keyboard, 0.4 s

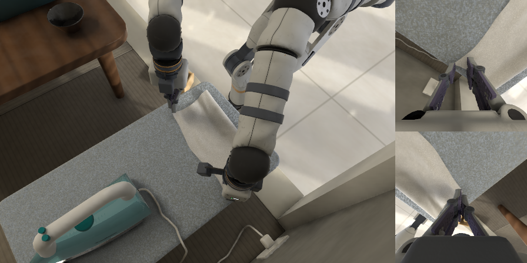R -44 627 400, 3 100 -5, -99 4 13, 0. L 105 657 174, 2 100 7, 22 -7 97, 25. Camera 879, 3 89 45, 100 -4 0

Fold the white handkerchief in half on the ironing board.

L> a2 f7 s9 z3
